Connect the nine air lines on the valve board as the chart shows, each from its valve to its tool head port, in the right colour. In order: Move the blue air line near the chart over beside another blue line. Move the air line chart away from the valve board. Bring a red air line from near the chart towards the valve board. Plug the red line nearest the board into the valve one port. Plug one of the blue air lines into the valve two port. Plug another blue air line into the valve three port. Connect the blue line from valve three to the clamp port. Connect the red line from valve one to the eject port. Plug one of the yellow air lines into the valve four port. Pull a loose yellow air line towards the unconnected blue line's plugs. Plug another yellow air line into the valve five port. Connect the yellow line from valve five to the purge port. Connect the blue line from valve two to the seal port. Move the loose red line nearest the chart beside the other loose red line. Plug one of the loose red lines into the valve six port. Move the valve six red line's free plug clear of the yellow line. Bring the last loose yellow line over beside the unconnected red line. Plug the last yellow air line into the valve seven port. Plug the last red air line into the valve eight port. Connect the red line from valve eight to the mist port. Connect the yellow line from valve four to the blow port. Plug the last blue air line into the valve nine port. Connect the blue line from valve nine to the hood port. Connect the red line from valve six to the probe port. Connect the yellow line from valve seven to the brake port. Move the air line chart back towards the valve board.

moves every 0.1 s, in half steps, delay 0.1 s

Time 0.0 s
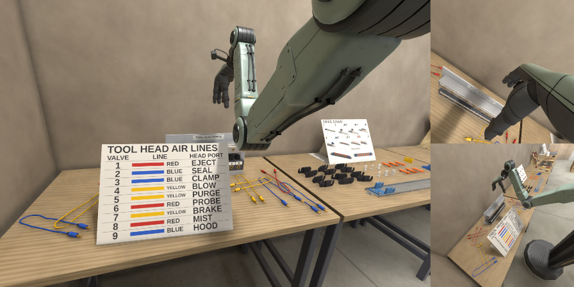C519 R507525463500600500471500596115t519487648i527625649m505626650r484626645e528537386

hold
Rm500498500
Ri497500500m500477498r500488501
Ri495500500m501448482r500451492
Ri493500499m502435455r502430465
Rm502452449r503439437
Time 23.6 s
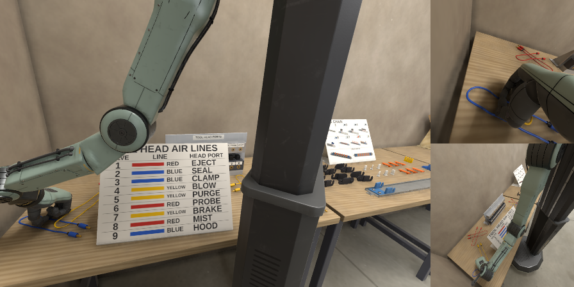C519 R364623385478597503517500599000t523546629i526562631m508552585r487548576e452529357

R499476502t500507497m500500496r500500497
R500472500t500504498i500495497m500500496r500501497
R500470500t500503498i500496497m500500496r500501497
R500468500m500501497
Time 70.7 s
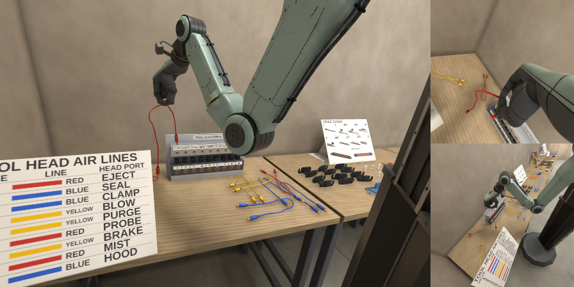C519 R455527426500600500431500572000t523547629i525563631m508554575r486552567e520530362

hold
hold
R503500499
hold
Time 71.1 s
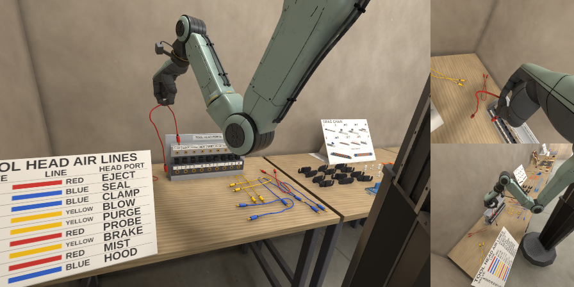C519 R455527426500600500431500572000t523547629i525563631m508554575r486552567e520530362

hold
hold
hold
hold
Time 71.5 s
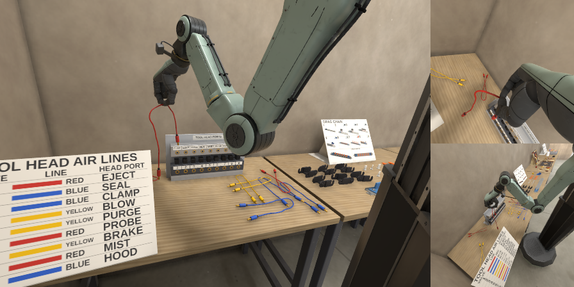C519 R455527426500600500431500572000t523547629i525563631m508554575r486552567e521530362

hold
hold
hold
hold
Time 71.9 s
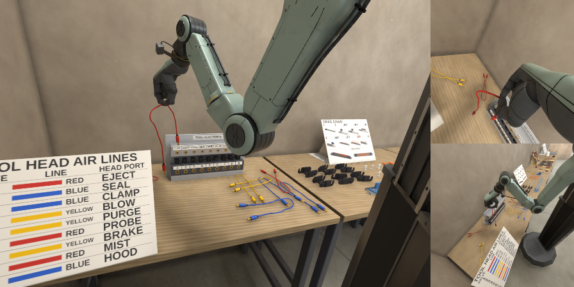C519 R455527426500600500431500572000t523547629i525563631m508554575r486552567e521530362

hold
hold
hold
hold
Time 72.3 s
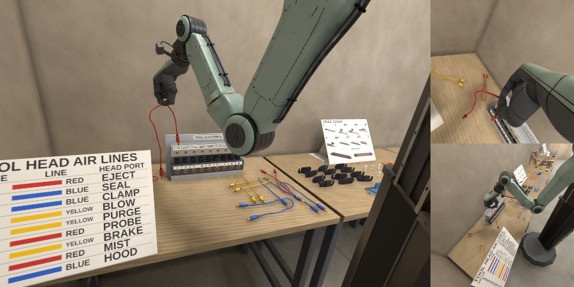C519 R455527426500600500431500572000t523547629i525563631m508554575r486552567e521530362

hold
hold
R506500496506510496500
R515498492511522492500
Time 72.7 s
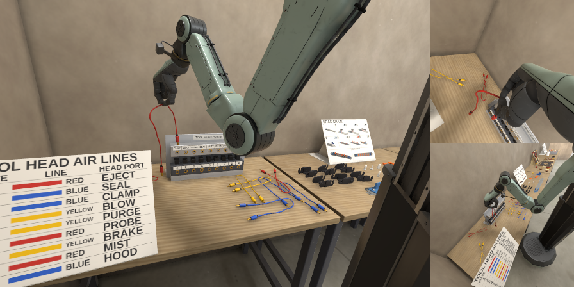C519 R455527426500600500431500572000t523547629i525563631m508554575r486552567e521530362

R522500486513526491500
R529502485514526489500
R540502481514526489500
R549504477514528489500
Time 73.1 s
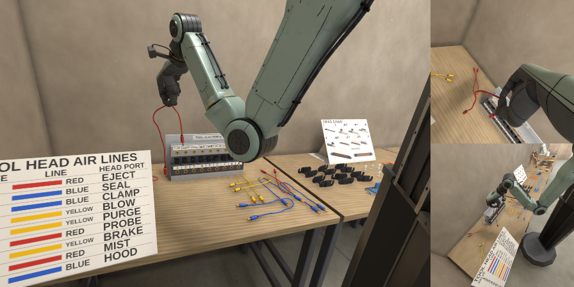C519 R460527424507599509445497584000t523547629i525563631m508554575r486552567e521532356

R562508472515528487500
R572510466516528485500
R583510462515528483500
R590512461515528483500
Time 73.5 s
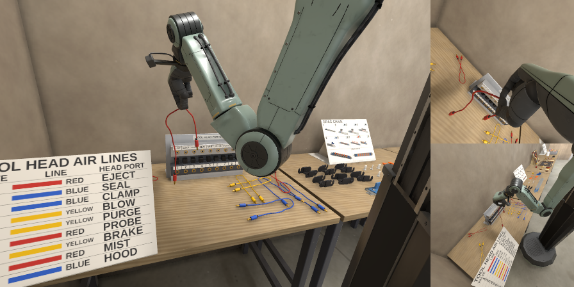C519 R474528418518597518464490593000t522547629i525563631m508554575r486552567e528535347

R592514460515528483500
R595516459513528482500
R593518463512528484500
R589522467509526486500
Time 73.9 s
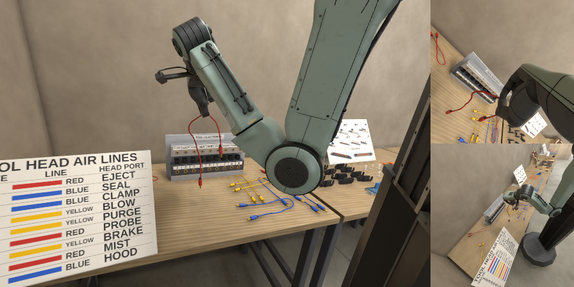C519 R495531410533591523482482597000t523547629i525563631m508554575r486552567e542538336

R577524473505524489500
R566528478501524494500
R551536482496522500500
R536544489492522507500
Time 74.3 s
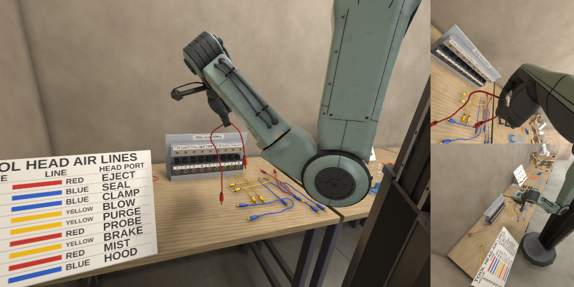C519 R513536403543588520500478597000t522547629i525563631m508554575r486552567e556538329

R521550492491522514500
R507556495491522518500
R490560497492522521500
R478562500493524523500
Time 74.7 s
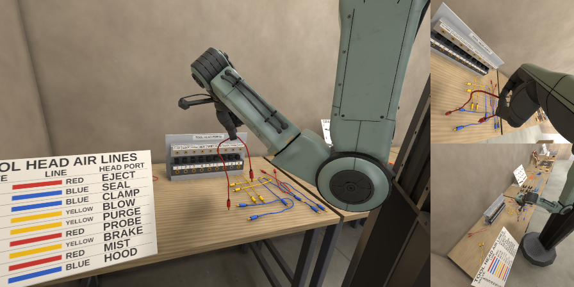C519 R518547401537593508518485597000t522546629i525563631m508554575r486552567e560537325

R470562503496526527500
R464560505500530527500
R462558504503532526500
R463558507503534526500
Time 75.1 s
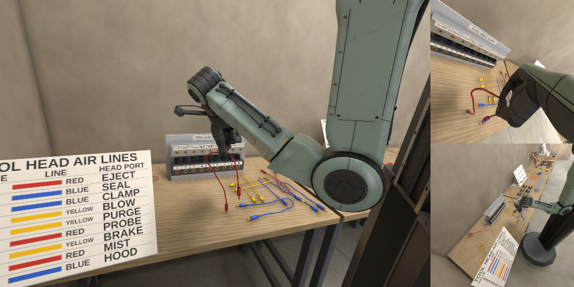C519 R511561401519598499540493591000t522546629i525563631m508554575r486552567e558537326

R465558512505536522500
R467556522506538520500
R472558535506540516500
R476560550504544511500
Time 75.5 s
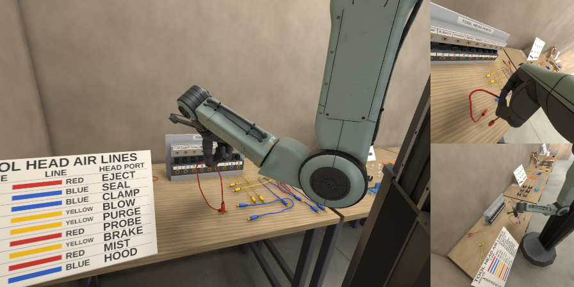C519 R502575404502600500564499577000t522546629i525563631m508554575r486552567e553538329

R479564563503544508500
R483570572502542505500
R489572568500536504500
R496572560501532503500
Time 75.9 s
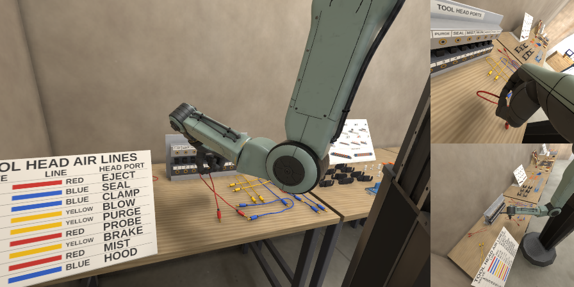C519 R497590417496600503586502551000t522546629i525563631m508554575r486552567e540538340

R498570550500528500500
R498566537500524500500
R497564530500524500500
R497560525498524499500
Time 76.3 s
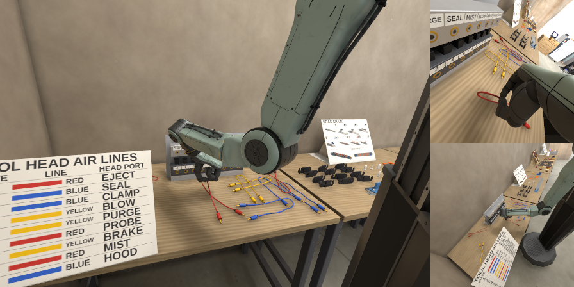C519 R496606429496600503595503530000t522547629i525563631m508554575r486552567e529535352

R498554519496524498500
R500548513497524496500
R499538506495526496500
R499524502495522496500
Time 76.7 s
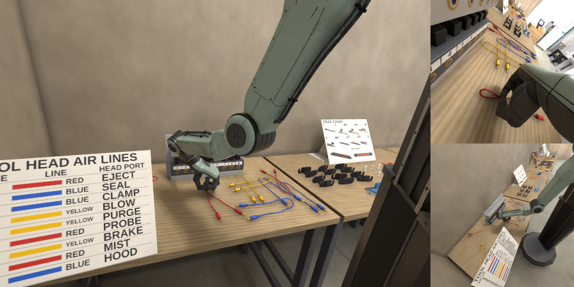C519 R496619433498600502599502511000t522547629i525563631m508554575r486552567e520529364

R499510502498512499500
R500500500500504500500
hold
hold
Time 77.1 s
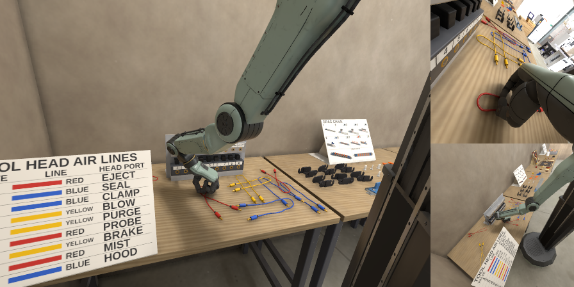C519 R496622433500600500600500500000t522547629i525563631m508554575r486552567e515526371

hold
hold
hold
Rt501504497i501497497m500499503r500499503
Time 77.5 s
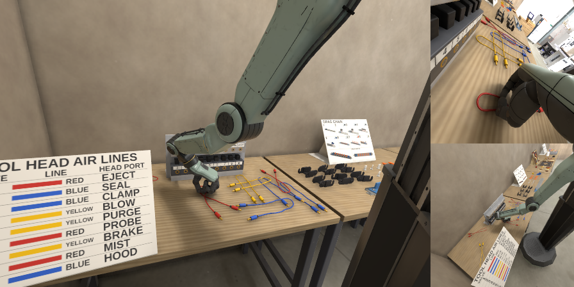C519 R496622433500600500600500500000t522547629i525563631m508554575r486552567e515526370

Rt500496499i499506499m500499504r500499506
Rt500491499i499512499m500499512r500497511
Rt500489500i498512500m500499507r500498509
Rr500499506
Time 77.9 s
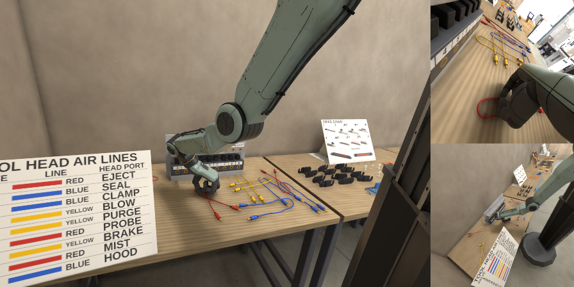C519 R496622433500600500600500500000t522543628i524569630m508553580r487550573e515526370

Rt500497500m500500503r500500503
hold
hold
R500492500m500500502
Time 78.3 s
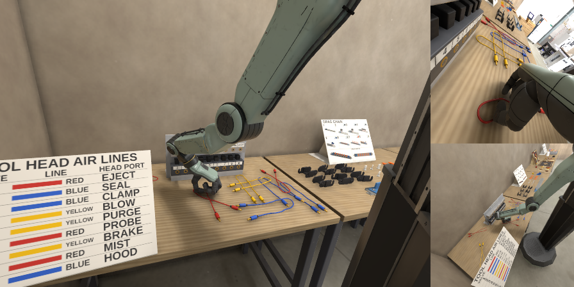C519 R496622433500600500600500500010t522536628i523577631m508553587r487549580e515526370

R500482500t500500501m500500502
R500470500
R500460500
R500456500
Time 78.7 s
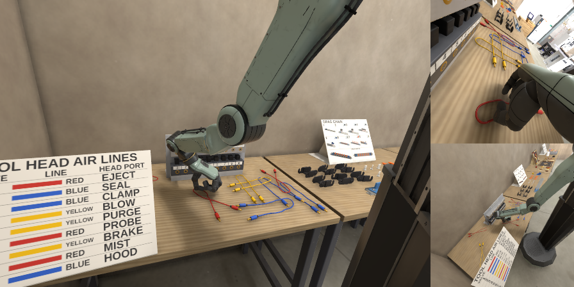C519 R496618433500600500600500500009t522536629i523577631m508552589r487549580e517527369

R500456500
R500472500
hold
R500500500
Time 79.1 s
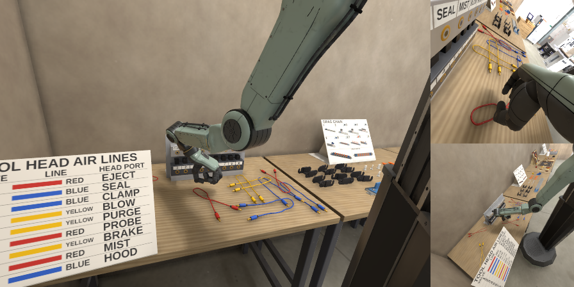C519 R496609433499600500600501500009t522536629i523577631m508552589r487549580e519529366

hold
R500500500500498500500
R501500498497490501500
R503502495496478505500
R504502491494464508500
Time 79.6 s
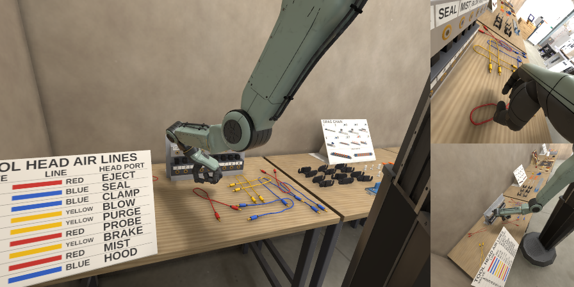C519 R496609433499600499600501504009t522536629i523577631m508552589r487549580e520529365

R506502487491452509500
R507502486490444511500
R508502484490442511500
R506502483490442511500
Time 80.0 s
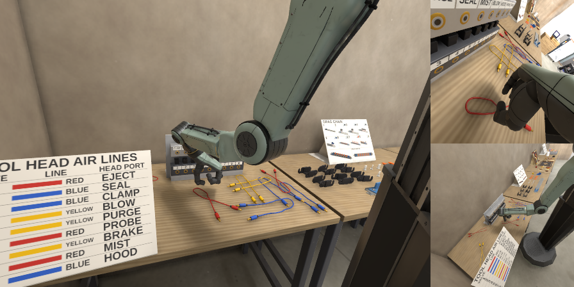C519 R497610430494599491592509537009t522536629i523577631m508553589r487549580e528534356

R506502483490442511500
R505500480492442512500
R505500480492440512500
R507500481492440512500
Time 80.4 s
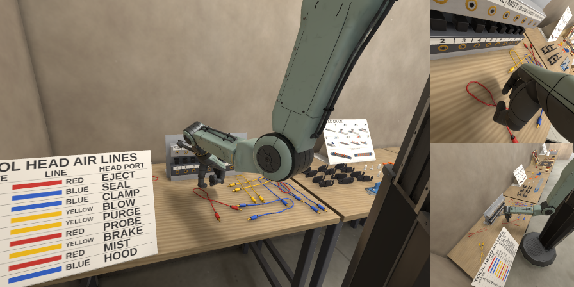C519 R498610426492598480566520573009t522536629i523577631m508553589r487549580e538537345

R505500480492442512500
R506500478493442510500
R506500478495440511500
R504500478497440512500
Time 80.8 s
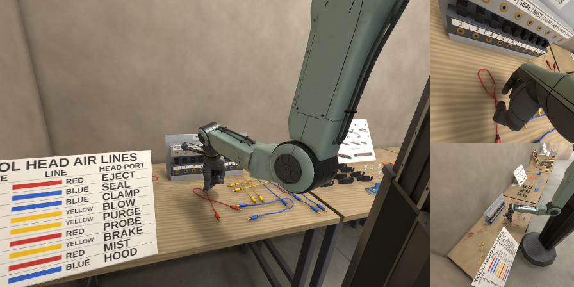C519 R500610421496596471525529593009t522536629i523577631m508553589r487549580e545538336

R505500476497440512500
R506500474497440512500
R505500476497442512500
R503502475497442510500
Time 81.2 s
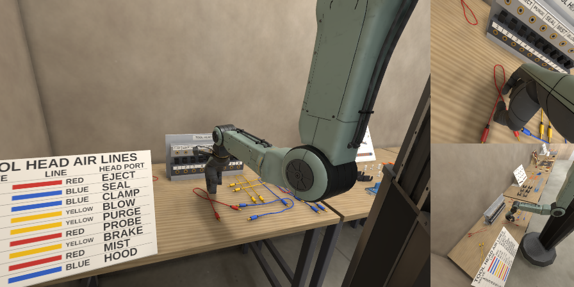C519 R501609416502595468478531592009t522536629i523577631m508553589r487549580e549538330

R503500475499440511500
R506502474500440513500
R508502475500440513500
R506504474500440513500
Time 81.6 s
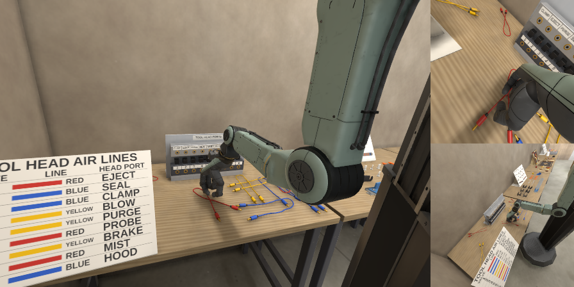C519 R502610410508595470436528572009t522536629i523577631m508553589r487549580e549538328

R505504476500440513500
R506504478500442513500
R507504481501442516500
R507508481501442516500
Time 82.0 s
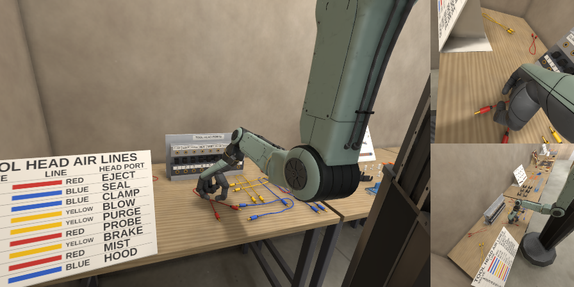C519 R503610405511597476409519536009t522536629i523577631m508553589r487549580e548538330

R507508481501442516500
R506508487502444514500
R504510491502450514500
R503508495501462512500
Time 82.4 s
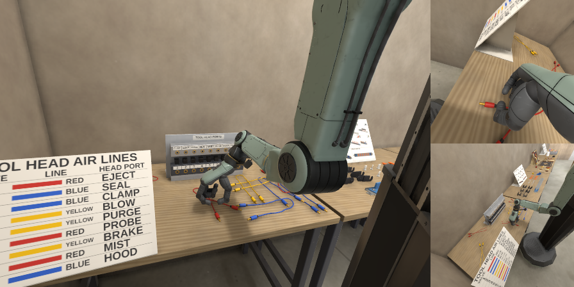C519 R505612401508598483400507493009t522536629i523577631m508553589r487549580e547538336

R502506496501474507500
R501502498500486504500
hold
hold
